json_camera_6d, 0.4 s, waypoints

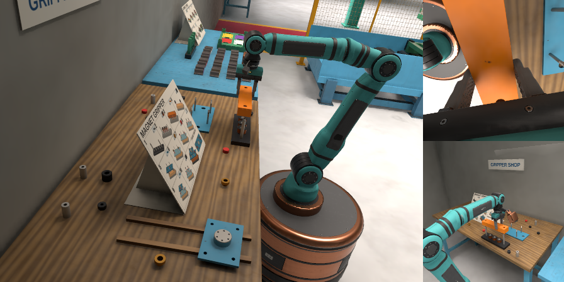R 150 -211 1501, -11 85 52, -99 -14 3, 56. Base. Camera 745, 11 -85 -52
{"arm": {"position": [0.150, -0.211, 1.501], "rotation": [-0.098, 0.513, -0.853, -0.989, -0.145, 0.026], "gripper": 0.056}, "base": [0.000, 0.000, 0.000]}

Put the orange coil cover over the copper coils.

{"arm": {"position": [0.151, -0.162, 1.526], "rotation": [-0.103, 0.504, -0.857, -0.989, -0.148, 0.031], "gripper": 0.046}, "base": [0.000, 0.000, 0.000]}
